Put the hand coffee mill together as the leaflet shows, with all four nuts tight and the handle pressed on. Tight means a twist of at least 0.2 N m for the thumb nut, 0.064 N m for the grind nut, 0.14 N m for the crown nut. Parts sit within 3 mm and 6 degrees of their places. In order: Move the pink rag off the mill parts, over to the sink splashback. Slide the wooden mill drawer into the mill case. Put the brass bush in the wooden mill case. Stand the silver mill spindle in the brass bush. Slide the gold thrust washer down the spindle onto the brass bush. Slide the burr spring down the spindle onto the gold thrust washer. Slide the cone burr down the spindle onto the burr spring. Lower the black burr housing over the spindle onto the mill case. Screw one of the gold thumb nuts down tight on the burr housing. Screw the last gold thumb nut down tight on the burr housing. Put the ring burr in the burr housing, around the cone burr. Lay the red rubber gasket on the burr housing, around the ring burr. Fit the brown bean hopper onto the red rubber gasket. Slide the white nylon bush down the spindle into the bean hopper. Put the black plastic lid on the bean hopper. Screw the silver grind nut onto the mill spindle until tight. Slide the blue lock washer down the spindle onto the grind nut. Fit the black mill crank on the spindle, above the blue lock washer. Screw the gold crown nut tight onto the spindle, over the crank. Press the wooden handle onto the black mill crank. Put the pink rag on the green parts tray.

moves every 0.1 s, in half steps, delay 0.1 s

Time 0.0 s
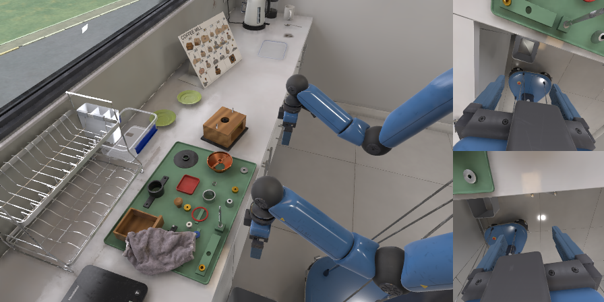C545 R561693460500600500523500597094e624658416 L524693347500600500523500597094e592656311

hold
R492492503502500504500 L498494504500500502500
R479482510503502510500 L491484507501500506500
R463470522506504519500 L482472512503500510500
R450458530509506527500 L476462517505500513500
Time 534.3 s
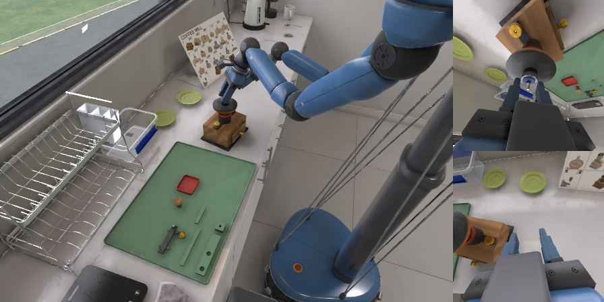C545 R519682537435575513520500598044e622651486 L497672494457589489525500403034e559635431

L498464496
L492460487502498498500
L477476461503492492500
L460498435503484488496
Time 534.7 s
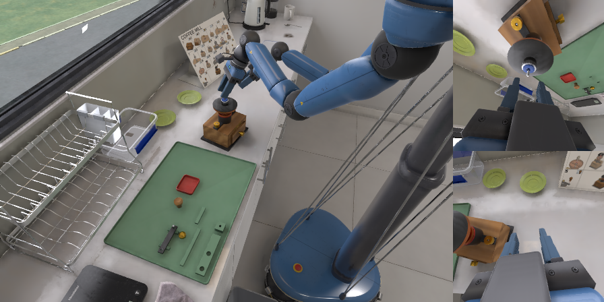C545 R519682537435575513520500598044e622651486 L496665492458590489526501403037e559635431

L449512421503482488500
L452518418505482489500
L460520415505482489506
L468522412505480491500
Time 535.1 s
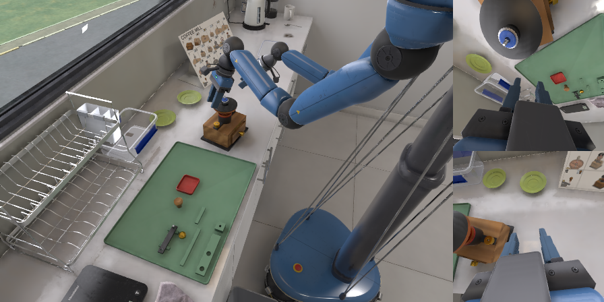C545 R518682537435575513520500598044e622651486 L485668474468594488539501408033e553637424

L474526414505480491500
L476530416505482493500
L476532415505482493500
L476534413505480493500
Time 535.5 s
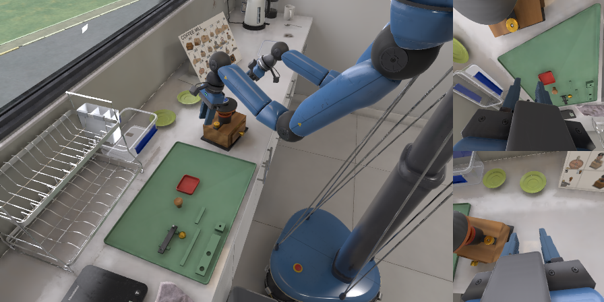C545 R519682537435575513520500598044e622651486 L480674456476596488552502414033e551641413

L476532415505480493500
L476530415505480493500
L478532415505480493500
L478532415505480493500
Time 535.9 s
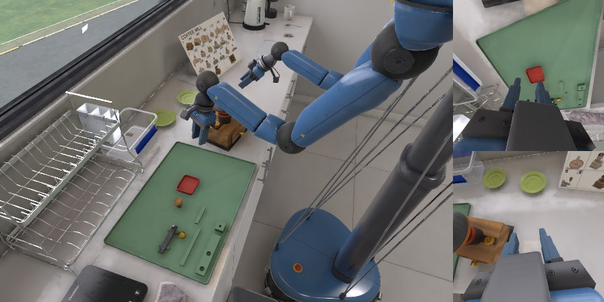C545 R518682537435575513520500598044e622651486 L474682437484598489564502423033e550644404

L476534413505480493500
L474532412507482493500
L474530414507482493500
L476526415505482495500
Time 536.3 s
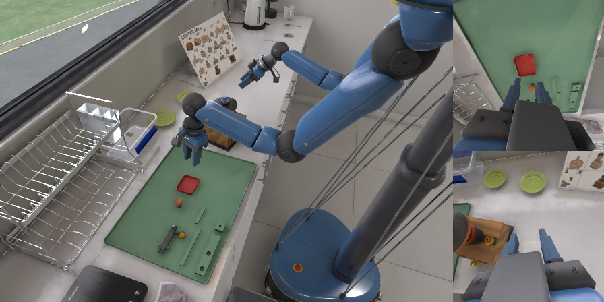C545 R519682537435575513520500598044e622651486 L469689417491599492575501434033e548645396

L474520416505482495500
L472518416504482497503
L472518414504482498500
L474518414504482497500
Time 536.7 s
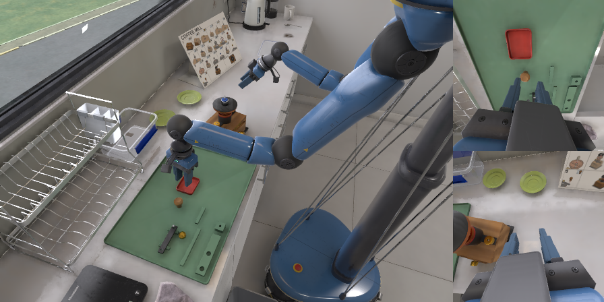C545 R519682537435575513520500598044e622651486 L463694399496600495583500445033e544644389

L472516414504482497500
L472516412504482498495
L474518412504482498500
L478520419504484498500
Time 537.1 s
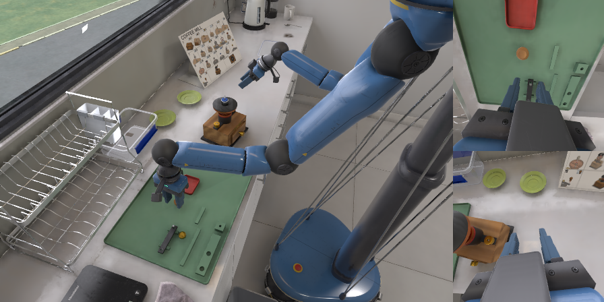C545 R519682537435575513520500598044e622651486 L457698379499600499590500457036e539642382

L480528431502488498505
L483538444500492498500
L487548460500496500500
L489552473
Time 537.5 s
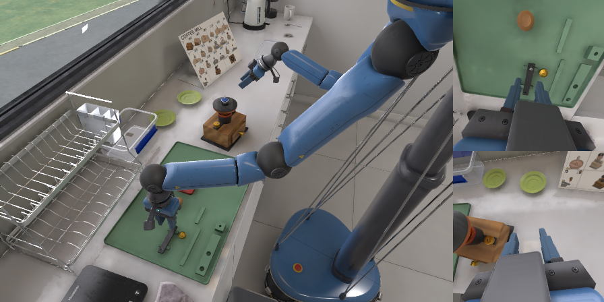C545 R519682537435575513520500598044e622651486 L453707364501600501594499465031e531636374

L494544481
L498530486
L499514492
L500504498
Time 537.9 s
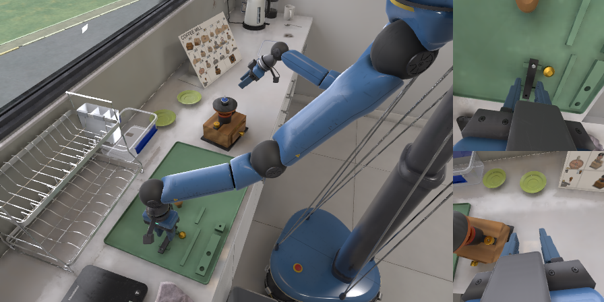C545 R518682537435575513520500598044e622651486 L452714361501600501594500465031e528633372

hold
hold
L502502500
L504506500500500500503
L504512498
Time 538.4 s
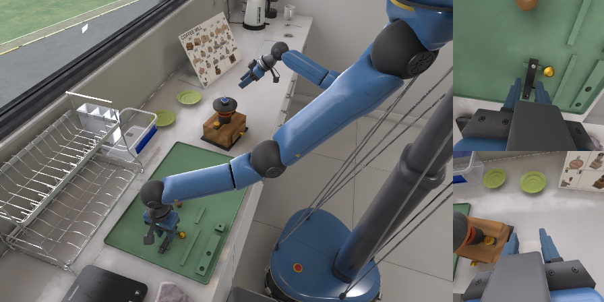C545 R519682537435575513520500598044e622651486 L452715361500600500594500465031e528633372

L504516498500500500497
L504516500
L502516502
L500512502
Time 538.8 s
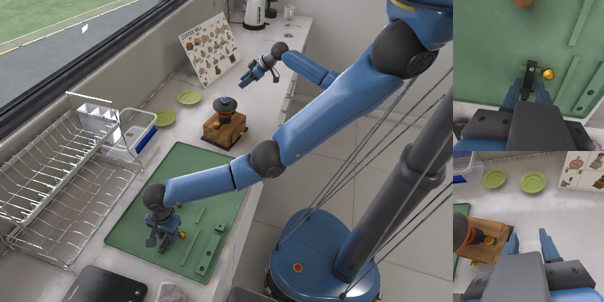C545 R519682537435575513520500598044e622651486 L453718361500600500594500465034e528633372

L500508500
hold
hold
hold
hold
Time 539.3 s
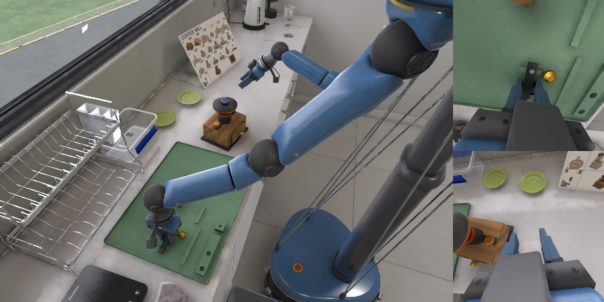C545 R519682537435575513520500598044e622651486 L453720361500600500594500465028e527632372

hold
L500500500500500500472
hold
hold
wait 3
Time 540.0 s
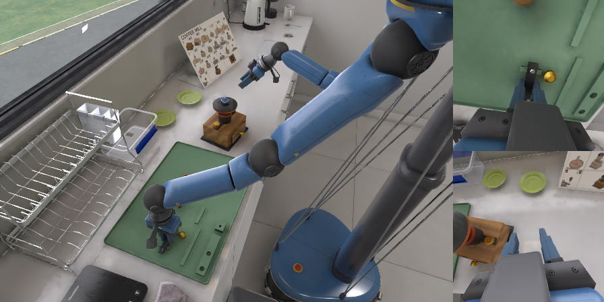C545 R519682537435575513520500598044e622651486 L453720361500600500594500465018e526632372

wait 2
L502486500
L502470502
L502454502
L503442508
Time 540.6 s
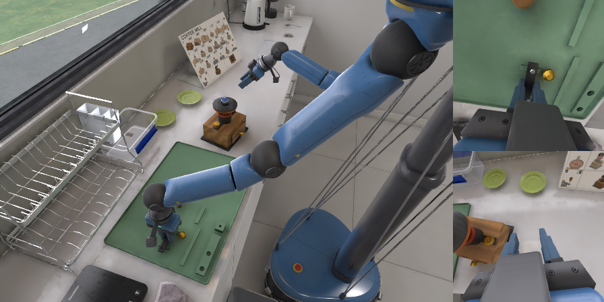C545 R518682537435575513520500598044e622651486 L453716361500600500594500465017e530635372

L507442529
L512452554500498500500
L513462574
L514470584500496498500
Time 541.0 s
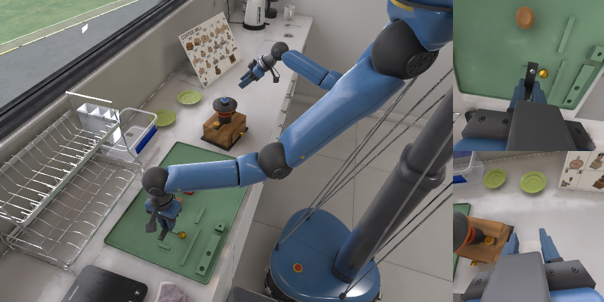C545 R519682537435575513520500598044e622651486 L454705368500600500594500465017e534638375

L515476590
L513476590502498500500
L511476592502498500500
L511476594500496500500
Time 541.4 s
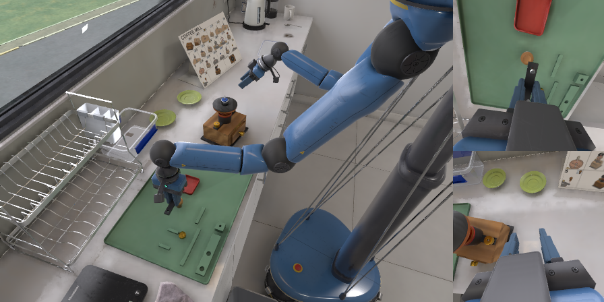C545 R518682537435575513520500598044e622651486 L457699387500600500594500467017e537641383

L513474594500496500500
L517472595
L515472590502498500500
L513474588500496500500
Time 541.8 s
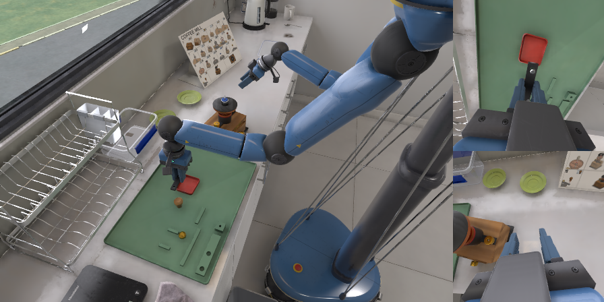C545 R518682537435575513520500598044e622651486 L460694408500600500595500469017e538641391

L514474586500496500500
L517472589500496498500
L518472587
L520472585502498500500
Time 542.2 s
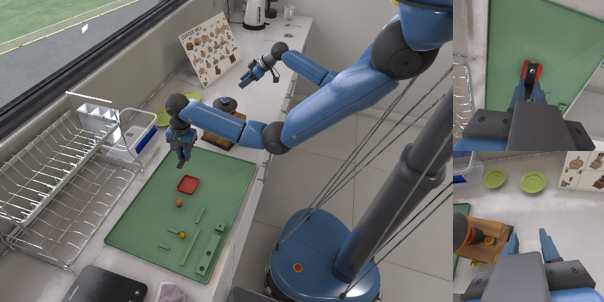C545 R518682537435575513520500598044e622651486 L463687430500600500596500473017e537638401

L524468585502496500500
L530464586500494500500
L534464585500496500500
L532464582502496500500
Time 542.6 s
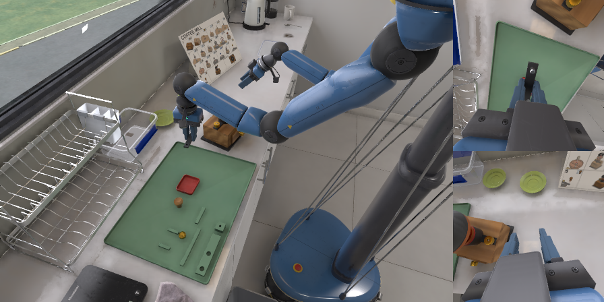C545 R518682537435575513520500598044e622651486 L468682446500600500597500475017e537636408

L533466581502494498500
L530466582500494498500
L530468582500496500500
L532466582500496500500
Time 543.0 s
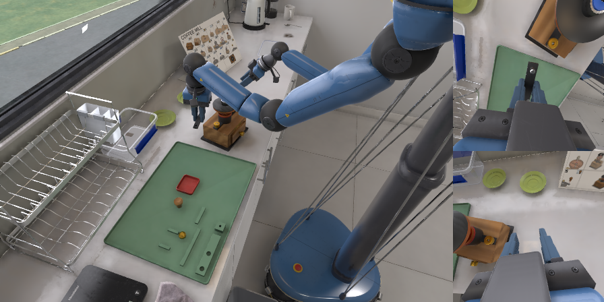C545 R519682537435575513520500598044e622651486 L475674464500600501598500479017e538632417

L534468585502496500500
L536472585502496500500
L539480575500496500500
L540484565
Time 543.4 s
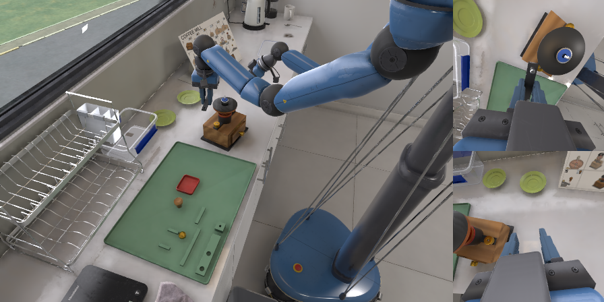C545 R519682537435575513520500598044e622651486 L483667485500600501598500483017e539624430

L544492556
L547498548
L547498544
L545498542
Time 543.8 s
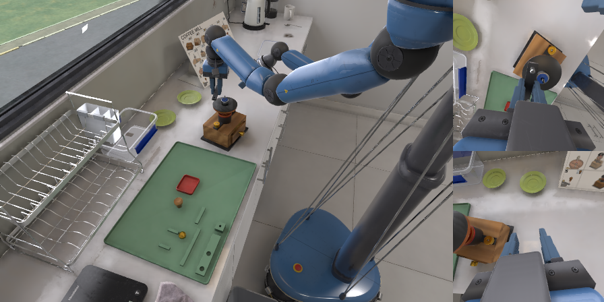C545 R519682537435575513520500598044e622651486 L492666496500600501599500483017e542622435

L540504537
L531508530
L516510516
L503508504
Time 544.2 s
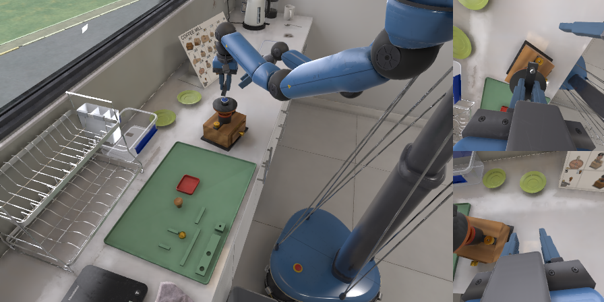C545 R519682537435575513520500598044e622651486 L501667505500600501599500483017e546621439

L500504500
hold
hold
hold
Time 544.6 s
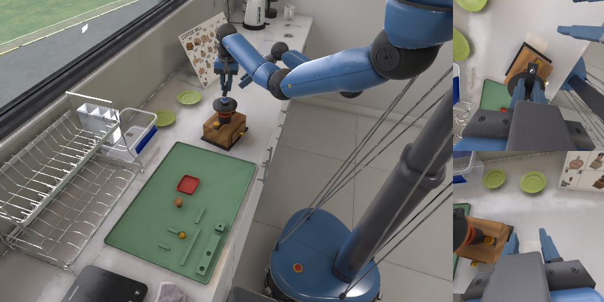C545 R518682537435575513520500598044e622651486 L501668505500600501599500483017e546621439

L502500500
hold
L502502498
L502502498
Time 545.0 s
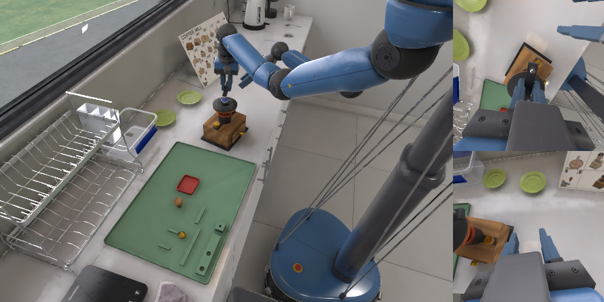C545 R519682537435575513520500598044e622651486 L501669505500600501599500483017e546621439

L502500498
hold
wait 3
L500500500
hold
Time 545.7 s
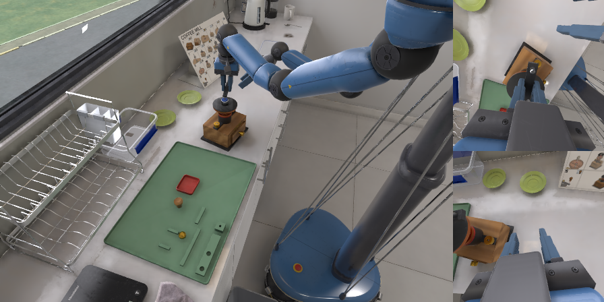C545 R519682537435575513520500598044e622651486 L501669505500600501599500483017e546621439

L500502500
hold
L502504500
L502504500
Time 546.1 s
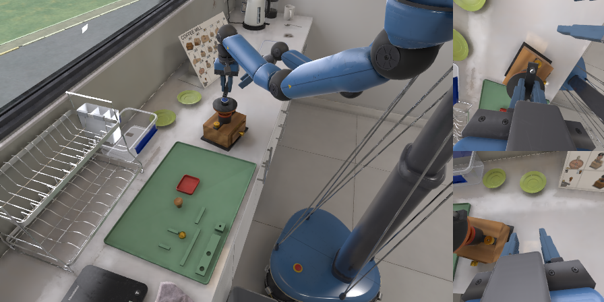C545 R519682537435575513520500598044e622651486 L501670505500600501599500483017e546621439

L502504498
L502506498
L500508500
L500506500
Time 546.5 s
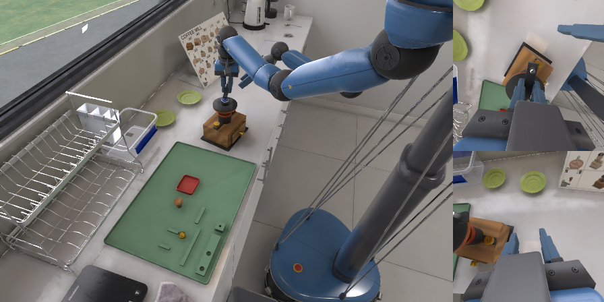C545 R519682537435575513520500598044e622651486 L501671505500600501599500483017e546622439

hold
L500500500
hold
hold
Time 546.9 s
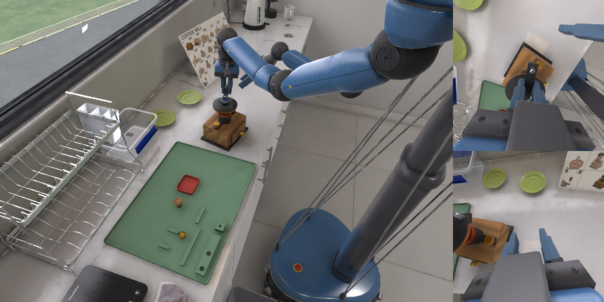C545 R519682537435575513520500598044e622651486 L501672505500600501599500483017e546621439

hold
L500500500
hold
L500502498
L500502498
L500502498
L498502498
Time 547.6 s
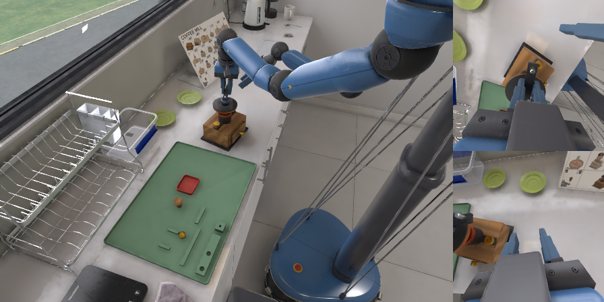C545 R519682537435575513520500598044e622651486 L501673505500600501599500483017e546622439

L498504498
L500504500
L502502500
L502500500
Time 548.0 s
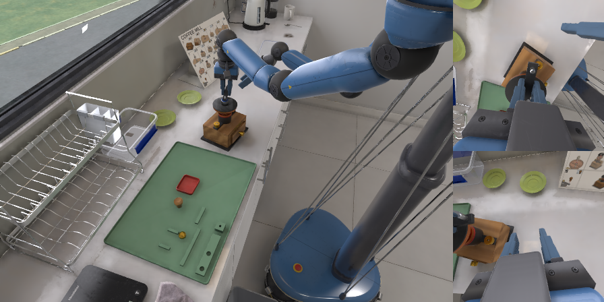C545 R519682537435575513520500598044e622651486 L501674505500600501599500483017e546622439

L502500500
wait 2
L500500500
hold
L502500500502502500500
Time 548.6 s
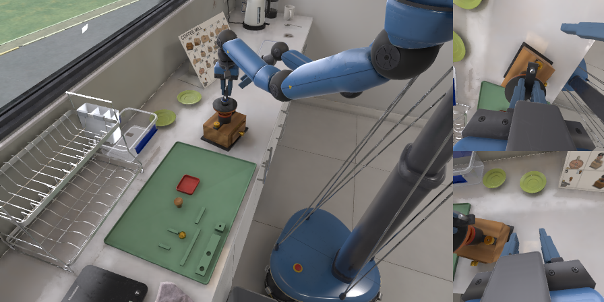C545 R519682537435575513520500598044e622651486 L501674505500600500599500483017e546622439

L502500500502506500500
L504500498500510500500
L506500499500512500500
L504500498500512500500
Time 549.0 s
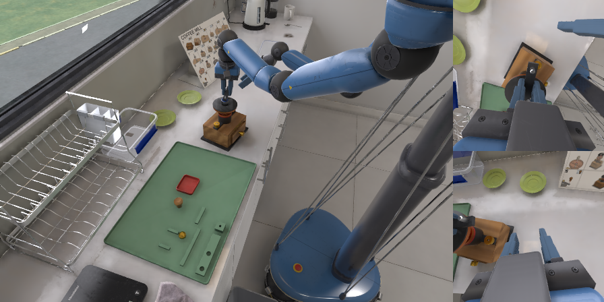C545 R519682537435575513520500598044e622651486 L502674505500600501598500478017e547622439

L502500500500508500500
L502500500
hold
hold
hold
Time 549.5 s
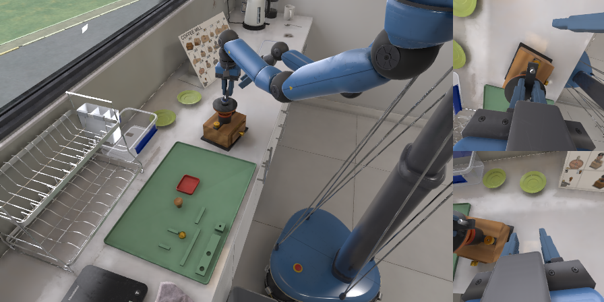C545 R519682537435575513520500598044e622651486 L502674505500600500596500473017e547623438

L502500498502504498500
L502500498502510498500
L504500498500514500500
L506502499500516500500
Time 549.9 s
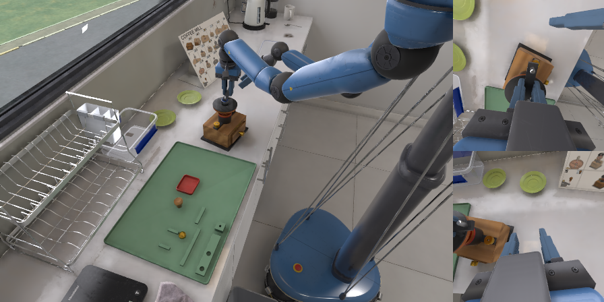C545 R519682537435575513520500598044e622651486 L502674504501600501595500469017e547623438

L506502499500514500500
L504502498500510500500
hold
L502502500502502500500
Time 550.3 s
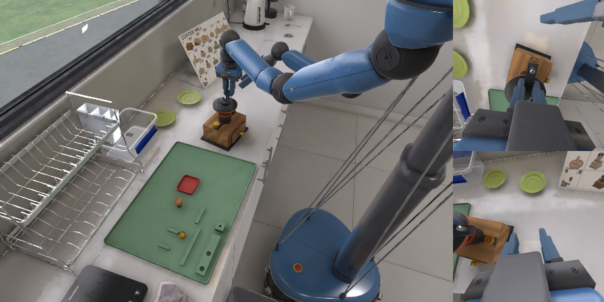C545 R519682537435575513520500598044e622651486 L504674504500600500592500460017e548623438

hold
L500500500
hold
L500500500500502498500
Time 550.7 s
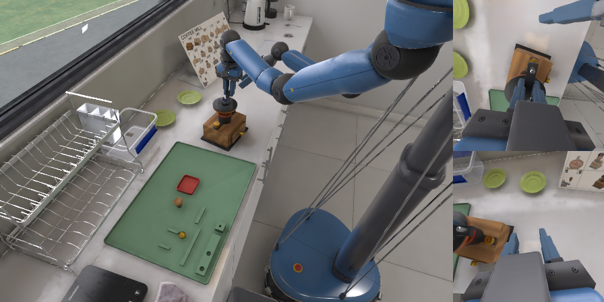C545 R519682537435575513520500598044e622651486 L504674504500600501591500460017e548624438

L502500500500506498500
L502500500502510500500
L504502498502512500500
L504502497502512500500
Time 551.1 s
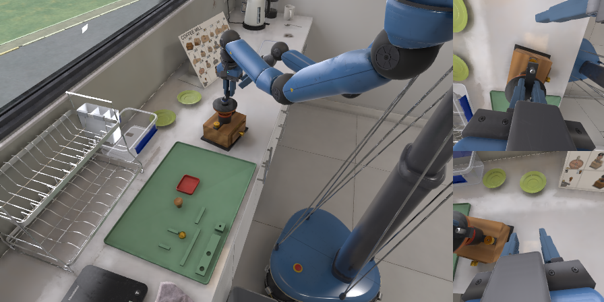C545 R519682537435575513520500598044e622651486 L504674504500600501589500455017e548624438

L504502497500512500500
L502502498500510500500
L502500500500508498500
hold
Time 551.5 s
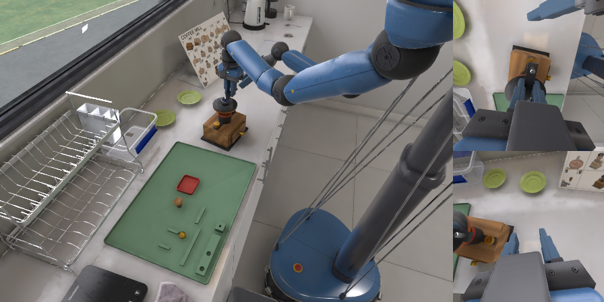C545 R519682537435575513520500598044e622651486 L505674504500600500585500448017e549625437

L500500500502502500500
hold
hold
R503492494500494504503
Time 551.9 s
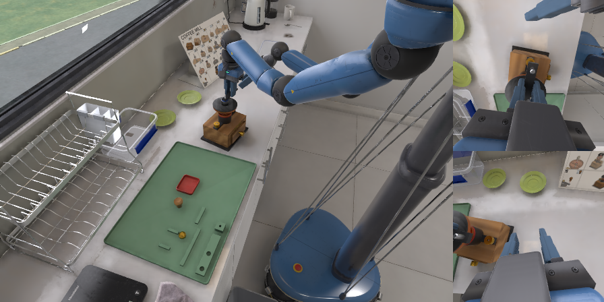C545 R519682537435575513520500598044e622651486 L505674503500600501584500446017e549625437

R504484486499488510494
R507476479498482514500
R507472473498476518489
R508468469500474520500
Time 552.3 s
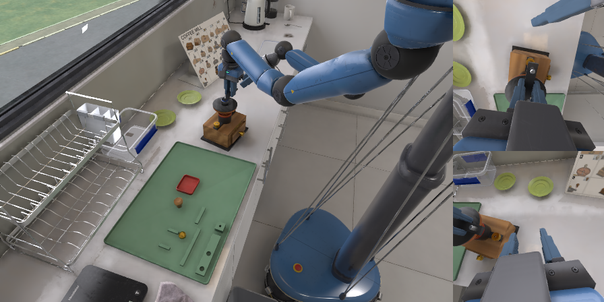C545 R520678534429570506510502599039e625652485 L505674504500600501584500446017e549625437

R510468469500474520496
R508466469498474520500
R510466469498472520497
R510468469498472520500
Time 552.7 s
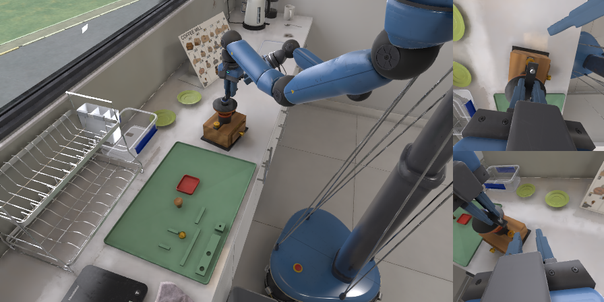C545 R522671527419558490489503599027e629653484 L505674504500600501584500446017e549625437

R508468469498474520496
R504470466498474520500
R496476465498474520495
R480490467498482514500
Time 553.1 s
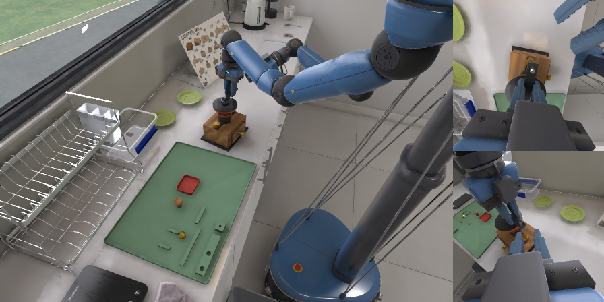C545 R523663519415544470467501594019e631653484 L505674504500600501584500446017e549625437

R467504472499490508500
R466510480
R475510487500498500500
R489506495
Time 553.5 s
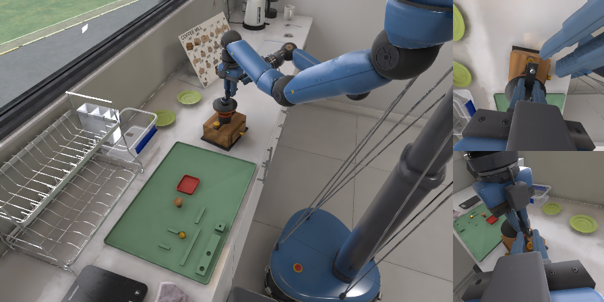C545 R517665515415541466463500593019e628653485 L505674504500600501584500446017e549625437

hold
R500500500
hold
hold
R496500500
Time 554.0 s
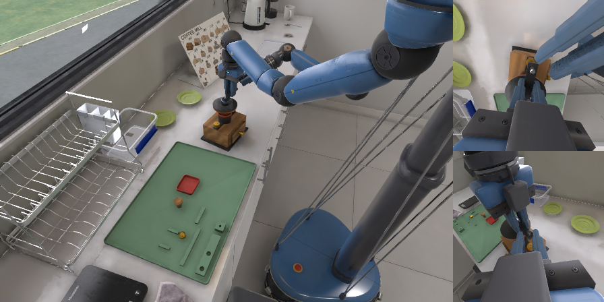C545 R516665514416541465462500593019e627652485 L505674504500600501584500446017e549625437

R492502497500500500503
R488506497
R487506494
R485506492
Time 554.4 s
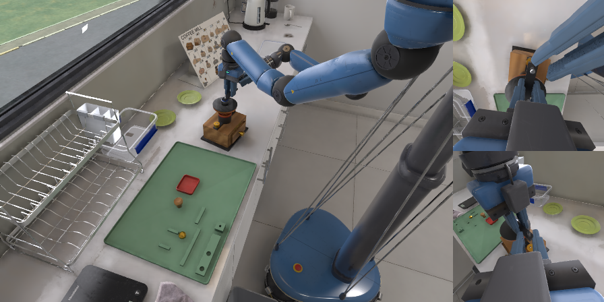C545 R514666514416541465462500593019e626652485 L505674504500600501584500446017e549625437

R483506492500500500495
R483506492
R487506492
R489504495500500500505
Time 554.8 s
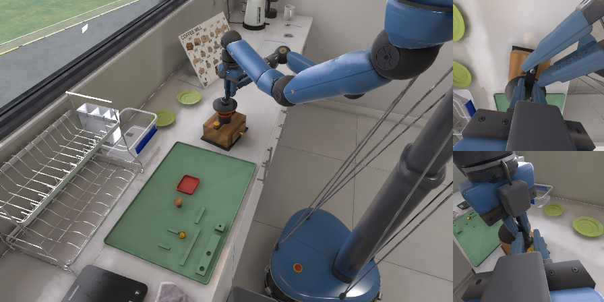C545 R511667512416541465462500593022e625652486 L505674504500600501584500446017e549625437

R490502497
hold
hold
hold
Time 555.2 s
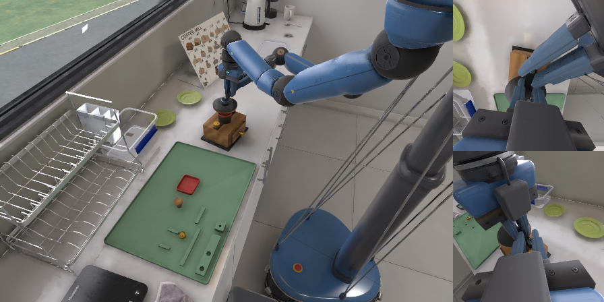C545 R509668511416541465462500593017e624651486 L505674504500600501584500446017e549625437

hold
hold
R500500500500500500483
hold
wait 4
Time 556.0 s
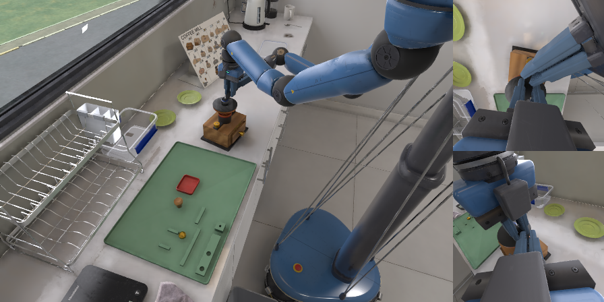C545 R509668511416541465462500593007e624651486 L505674504500600501584500446017e549625437

hold
hold
L500502500500500500524
hold
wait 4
